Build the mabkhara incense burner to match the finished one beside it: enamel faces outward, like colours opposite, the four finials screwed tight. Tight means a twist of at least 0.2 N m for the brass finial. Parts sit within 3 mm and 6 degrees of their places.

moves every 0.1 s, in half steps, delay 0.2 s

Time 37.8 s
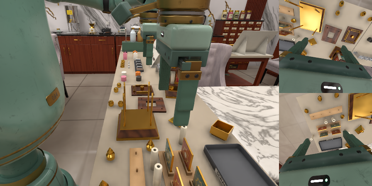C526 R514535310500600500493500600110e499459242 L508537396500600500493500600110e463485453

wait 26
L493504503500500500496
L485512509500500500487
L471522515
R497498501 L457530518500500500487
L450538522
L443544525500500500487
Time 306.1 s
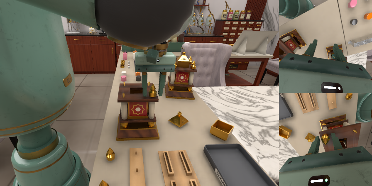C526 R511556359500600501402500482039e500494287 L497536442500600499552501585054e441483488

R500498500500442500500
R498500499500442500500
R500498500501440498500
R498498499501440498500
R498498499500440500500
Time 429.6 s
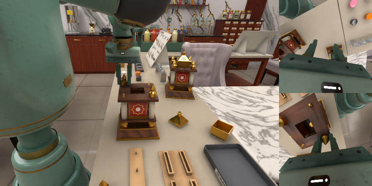C526 R487556380500600499401500512026e499492310 L497536442500600499552501585054e441483488

hold
hold
hold
R500500500500500500515
hold
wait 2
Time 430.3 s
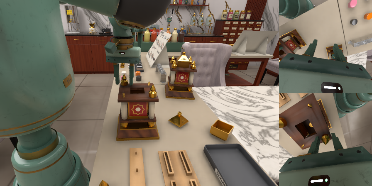C526 R487556380500600500401500512041e499492310 L497536442500600499552501585054e441483488

R498498499
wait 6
R498500499500486500500
R498500499500462500500
R500498500500446500500
R498500499500440500500
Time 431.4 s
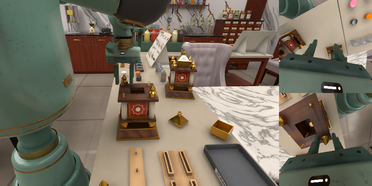C526 R487556380500600500400500498041e500490310 L497536442500600499552501585054e441483488

R497500501500440500500
R497498501500440500500
R500498500500440500500
R500500500500440500500
R501500498500440500500
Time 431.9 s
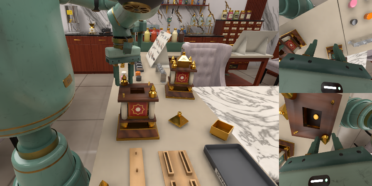C526 R487556380500600499418500443041e500485311 L497536442500600499552501585054e441483488

R501498498500440500500
R500498500500442500500
R500498500500440500500
R500500500500440500500
R498500499500442500500
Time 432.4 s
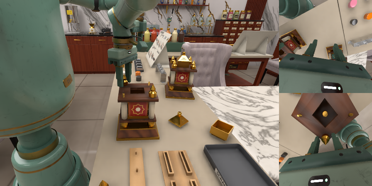C526 R487556380500600499463500407041e501481313 L497536442500600499552501585054e441483488

R498498499500442500500
R498498499500440500500
R498500499500440500500
R500500500500440500500
R500498500500440500500
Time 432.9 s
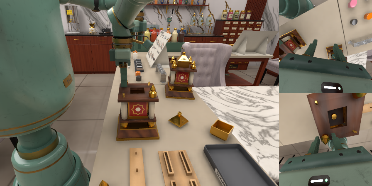C526 R487556380501600500519499402041e500477314 L497536442500600499552501585054e441483488

R500498500500440500500
R498500499500440500500
R497500501500440500500
R497498501500440500500
R500498500500440500500
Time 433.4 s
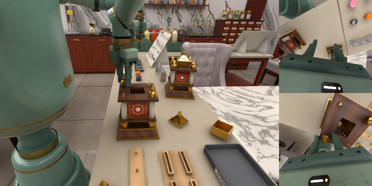C526 R487556381501600500570499429041e500473315 L497536442500600499552501585054e441483488

R500500500500440500500
R500500500500442500500
R500498500500442500500
R499498497500454500500
R500500500500478500500
